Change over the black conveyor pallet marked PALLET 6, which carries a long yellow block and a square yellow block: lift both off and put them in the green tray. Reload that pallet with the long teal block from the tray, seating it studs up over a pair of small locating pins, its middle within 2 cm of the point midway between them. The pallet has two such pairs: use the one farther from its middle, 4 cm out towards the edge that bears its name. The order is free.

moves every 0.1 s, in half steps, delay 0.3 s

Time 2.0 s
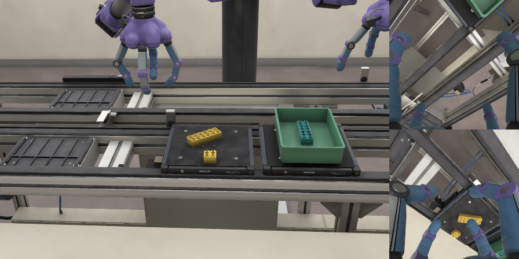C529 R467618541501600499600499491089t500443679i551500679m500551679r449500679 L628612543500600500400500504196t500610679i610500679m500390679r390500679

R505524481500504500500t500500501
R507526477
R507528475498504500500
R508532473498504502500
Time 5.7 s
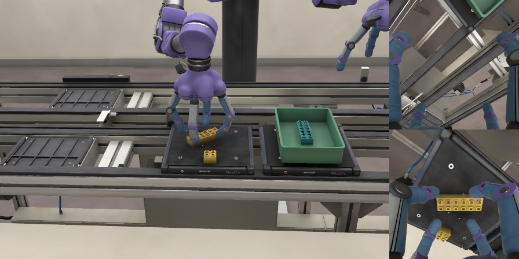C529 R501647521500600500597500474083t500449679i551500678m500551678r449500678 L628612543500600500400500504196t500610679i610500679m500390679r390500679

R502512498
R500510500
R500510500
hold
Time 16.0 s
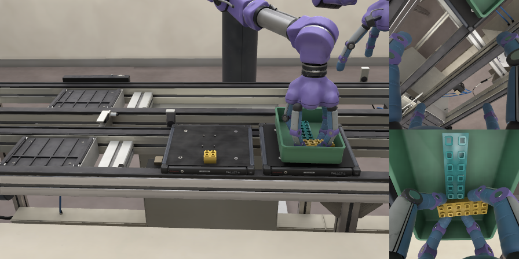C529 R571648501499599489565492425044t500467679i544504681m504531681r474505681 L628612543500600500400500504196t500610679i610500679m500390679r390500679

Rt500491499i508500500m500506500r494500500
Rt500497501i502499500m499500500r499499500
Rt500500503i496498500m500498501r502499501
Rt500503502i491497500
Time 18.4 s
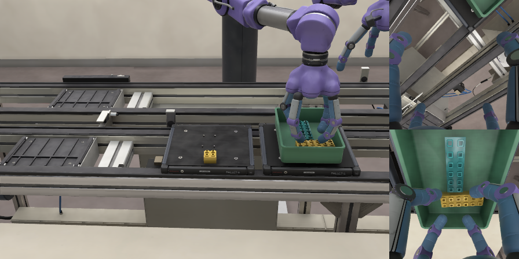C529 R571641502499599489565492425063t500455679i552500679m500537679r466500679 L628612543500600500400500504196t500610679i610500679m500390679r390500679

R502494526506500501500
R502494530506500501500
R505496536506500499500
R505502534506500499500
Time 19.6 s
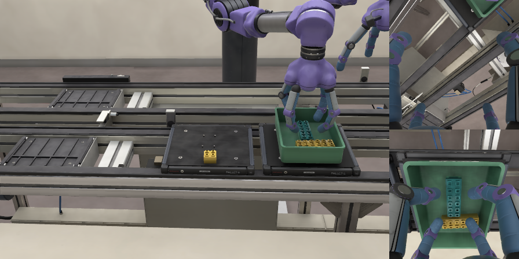C529 R573641518500600499565499424076t500452679i548500679m500547678r453500679 L628612543500600500400500504196t500610679i610500679m500390679r390500679

hold
R498504500
R500506502
R500510502
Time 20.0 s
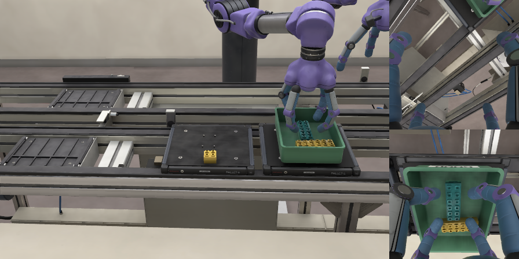C529 R573642520500600500565500424076t500452679i548500679m500547678r453500679 L628612543500600500400500504196t500610679i610500679m500390679r390500679

R500510500
R500512500
R500510500500500502500
R500510500
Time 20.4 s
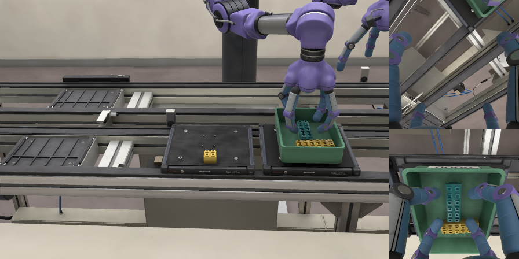C529 R573643520500600500565500424076t500452679i548500679m500547678r453500679 L628612543500600500400500504196t500610679i610500679m500390679r390500679

R500510500
R498512500
R498510500
R498510500
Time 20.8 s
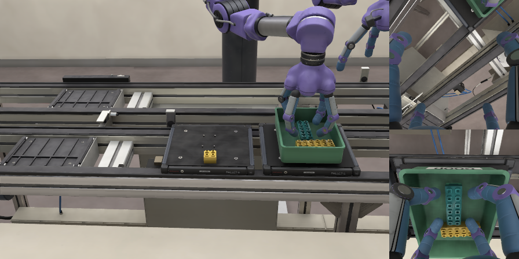C529 R573645520499600500565501424076t500452679i548500679m500547678r453500679 L628612543500600500400500504196t500610679i610500679m500390679r390500679

R500508500
R500506500
hold
hold
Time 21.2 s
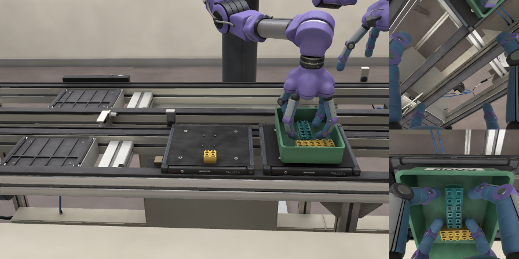C529 R573648520499600500565501424076t500452679i548500679m500547678r453500679 L628612543500600500400500504196t500610679i610500679m500390679r390500679

Rt500502500i497500500m500498500r502500500
Rt500512500i488500500m500489500r512500500
Ri488500500
Rt500512500i488500500m500489500r512500500
Rt500503499i495500499m500496499r504500499
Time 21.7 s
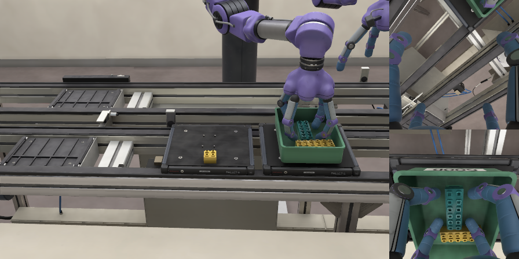C529 R573648520499600500565500424075t500453679i547500679m500547678r453500679 L628612543500600500400500504196t500610679i610500679m500390679r390500679

Rt500501500i498500500m500499500r501500500
Rt500503499i495499498m500497499r504500498
Rt500508498i489499496m500490497r511500496
Rt500512495i482500492m500483493r517500493
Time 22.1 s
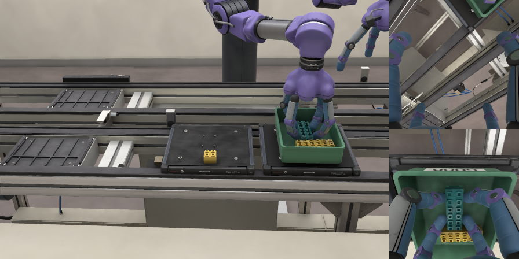C529 R573648520499600500565500424051t500465679i535501679m500536678r465500679 L628612543500600500400500504196t500610679i610500679m500390679r390500679

Rt500511495i482499492m499484493r516500493
Rm497487494r513503494
Ri485493493m495490495r511506495
Ri486492493m495490496r510508496
Ri486491493m494491496r510508496
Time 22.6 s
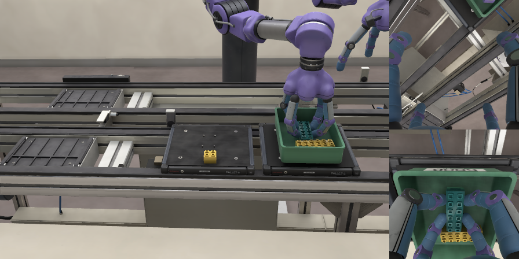C529 R573648520499600500565500424040t500470677i531504677m503530676r471496676 L628612543500600500400500504196t500610679i610500679m500390679r390500679

hold
Ri486489494r510509496
hold
hold
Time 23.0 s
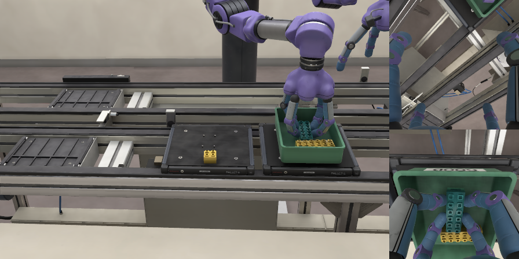C529 R573648520499600500565500424039t500470677i530505677m503529676r472497676 L628612543500600500400500504196t500610679i610500679m500390679r390500679

R502492500i486488493m493490496r510511495
R502484500
R500478502
R498478502i486487494m491490496r510512496
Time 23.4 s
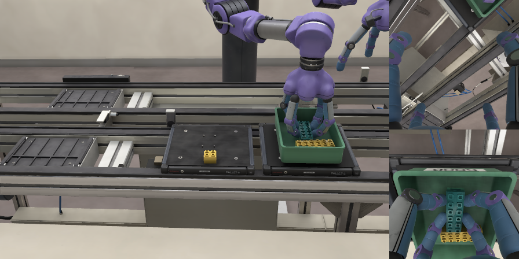C529 R573648520499600500565500424040t500470677i531504677m504529676r471497677 L628612543500600500400500504196t500610679i610500679m500390679r390500679

R500476500
R500474500
R498472500502500500500
R494472501502498500500t501506497i488488494m490492496r508511495
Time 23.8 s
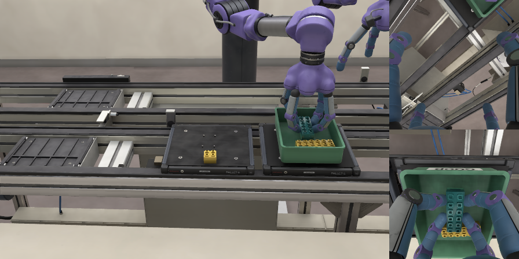C529 R573645520499600500565500424040t500470677i531504677m504530676r471497677 L628612543500600500400500504196t500610679i610500679m500390679r390500679

R488470500500492500500t501506498i488489495r508510496
R484470500500484500500t501505498i489489495m489493497r507510496
R476476499500480500500t501506497
R469484496502476500500
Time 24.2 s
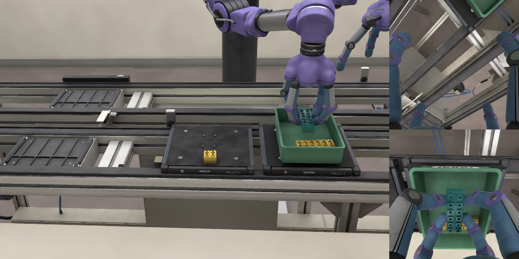C529 R572638520500600500566500425040t500470677i531503678m504530677r471497677 L628612543500600500400500504196t500610679i610500679m500390679r390500679

R465492495502474500500t501505498
R463496493500474500500
R461502495500474500500t501507497i488488494m489491496r509511496
R457502496500472500500
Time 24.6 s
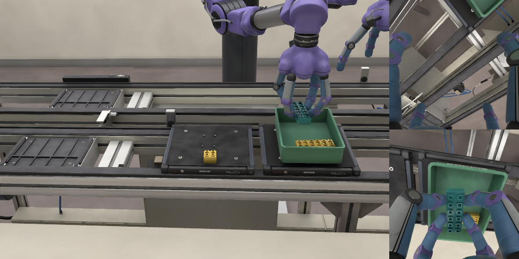C529 R567633520500600500576500435041t500470677i531504678m503530677r471497677 L628612543500600500400500504196t500610679i610500679m500390679r390500679

R457502496500472502500t501506497m489492496r508510496
R457500496500472502500
R459502496500472500500t501506497i489489495
R459502496500470500500
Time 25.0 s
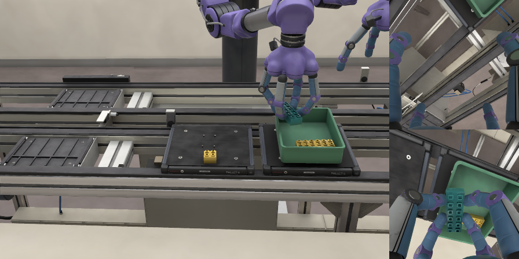C529 R558633519500600500588500452041t500470677i531504677m503530677r471497677 L628612543500600500400500504196t500610679i610500679m500390679r390500679

R457502496500470500500t501507497i488488494m489491496r509511496
R457504498502470500500t501507497i487488494r510511496
R456506500502470500500t501507497
R458508502500470500500t501507497
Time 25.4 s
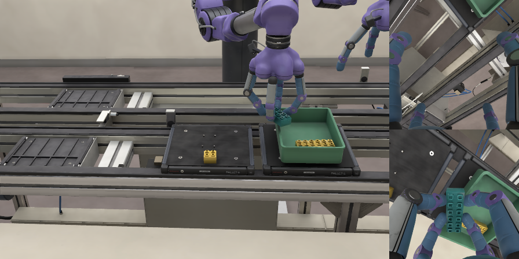C529 R549633518500600500596500473041t500470677i531504677m503530677r471497677 L628612543500600500400500504196t500610679i610500679m500390679r390500679

R458510504500470500500t501507497
R458512506500472500500t501507497i488488494r509511495
R458514506500472500500t501506497m489492496r509511496
R459516510500472500500t501506497i489489495r508511496
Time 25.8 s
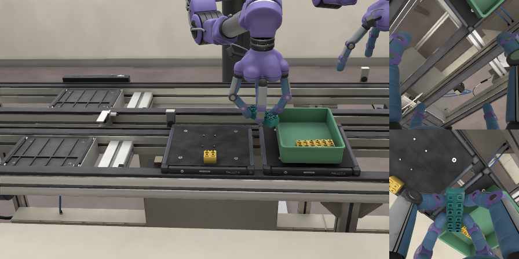C529 R541634518500600500600500493041t500470677i531504677m503530677r471497677 L628612543500600500400500504196t500610679i610500679m500390679r390500679

R461514508500472500500t501506497
R463514507500472500500t501506497i488488495r509511496
R463512507500472500500t501507497i488488494m489491495
R463514511500474500500t501507497i487488494r510511495
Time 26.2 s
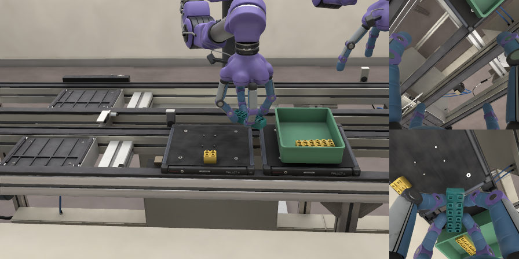C529 R531637520501600500598500518041t500470677i531504677m503530677r471497677 L628612543500600500400500504196t500610679i610500679m500390679r390500679

R465514509500474500500t501507497
R469516508502474500500t501508497m488490496
R469514506500476500500t502508496i486487493m488490495r511512494
R469514508500478498500t502508496
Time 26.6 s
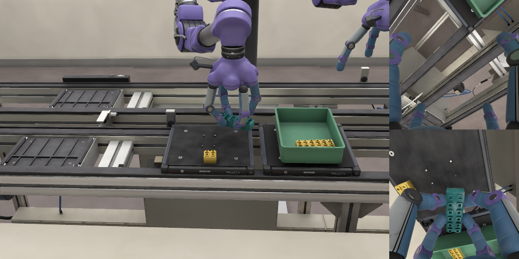C529 R524640521501600500593499536041t500470677i531504677m503530676r471497677 L628612543500600500400500504196t500610679i610500679m500390679r390500679

R471514510500480498500t502507496m488490495r510512495
R475512510500480500500t501507497i487488494
R475514510500480500500t502508496i486487493r511512495
R477510509500482500500t502508497m488489495
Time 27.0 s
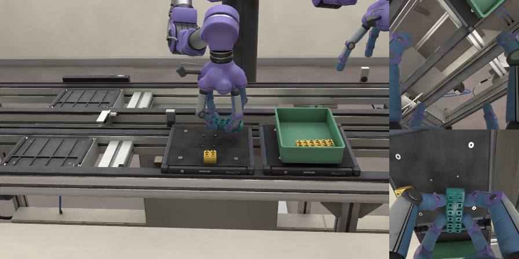C529 R516643524501600500584499555040t500470677i531504677m503530676r471497676 L628612543500600500400500504196t500610679i610500679m500390679r390500679

R477510509500488500500t502508497
R479510507t502508497
R481508507t502508496
R485508508t502507496m488490495r510511495
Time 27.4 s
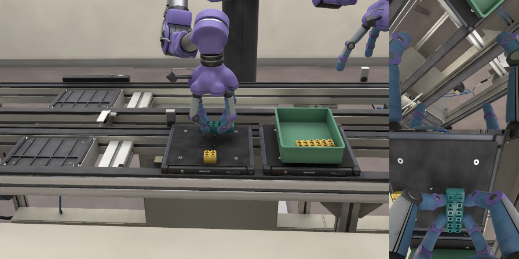C529 R510646526502600500574499567040t500470677i531504677m503530676r471497677 L628612543500600500400500504196t500610679i610500679m500390679r390500679

R491504505t501507497i488488494m489491496
Rt501507497r509511496
Rt501508497i486487494m488490496r511512495
Rt501508496i486487493m488490495
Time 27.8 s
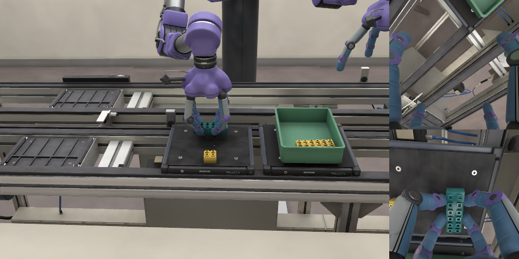C529 R506648527502600500573499568040t500470677i531504677m503530676r471497677 L628612543500600500400500504196t500610679i610500679m500390679r390500679

Rt502508496
R500502502t501507497i487488494m489491496r510511496
R500504502t501507497i488488494r509511496
R500504502t501507497
R500504500t501506497
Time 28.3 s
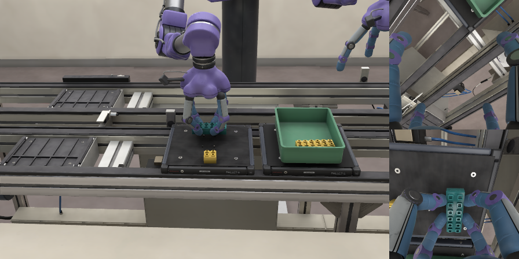C529 R506648528502600500573499568040t500470677i531504677m503530677r471497677 L628612543500600500400500504196t500610679i610500679m500390679r390500679

R500504500t501506497i489488495m489492496
R500506500500502500500t501506497r508510496
R500506502t501506497i489489495
R500506502t501506497r509511496
